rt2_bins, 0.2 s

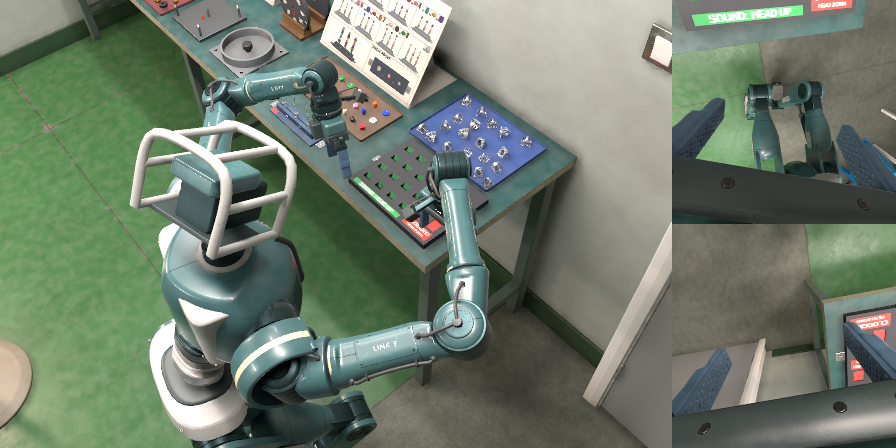R 455 -73 215, 0 -1 -100, -26 96 -1, 110. L 360 242 197, -1 -33 -94, -10 -94 33, 110. Base. Camera -31 -780 1343, 21 59 -78, 91 -42 -7

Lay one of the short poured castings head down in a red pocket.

0 128 128 128 128 128 128 0 128 128 128 128 128 128 0 154 151 133
